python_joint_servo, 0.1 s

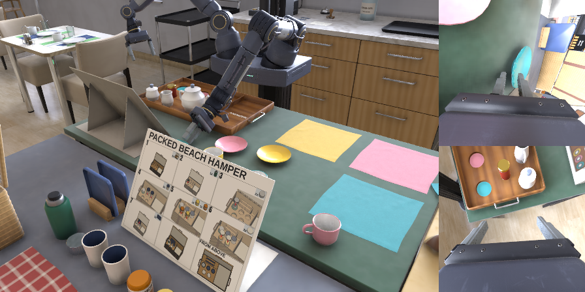R joints 61 29 21 85 -4 68 -121, 386 -472 184, 7 43 -90, 98 -18 0, 109. L joints 5 73 5 84 9 -34 57, 697 126 29, 83 -10 -54, 54 -7 84, 25. Torso joints 576. Base. Camera 1545 1008 711, -66 -56 -51, -63 77 -3
right.servo_j([1.063, 0.503, 0.368, 1.482, -0.063, 1.192, -2.120])
right.gripper.move(0.109)
left.servo_j([0.082, 1.267, 0.082, 1.460, 0.152, -0.590, 0.988])
left.gripper.move(0.025)
torso.move(0.576)
base.move(0.000, 0.000, 0.000)

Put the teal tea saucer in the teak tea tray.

left.servo_j([0.086, 1.274, 0.083, 1.455, 0.147, -0.592, 0.989])
